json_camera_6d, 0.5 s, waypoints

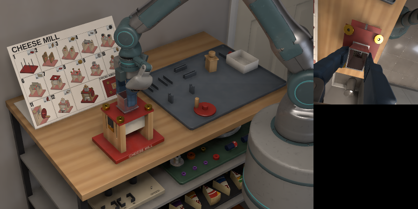R -83 -10 1680, 0 81 59, 60 47 -65, 41. Base. Camera 1165, 1 -81 -59
{"arm": {"position": [-0.083, -0.010, 1.680], "rotation": [0.798, -0.352, 0.489, 0.603, 0.470, -0.645], "gripper": 0.041}, "base": [0.000, 0.000, 0.000]}

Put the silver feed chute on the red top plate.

{"arm": {"position": [-0.083, -0.008, 1.682], "rotation": [0.798, -0.352, 0.488, 0.602, 0.470, -0.645], "gripper": 0.031}, "base": [0.000, 0.000, 0.000]}
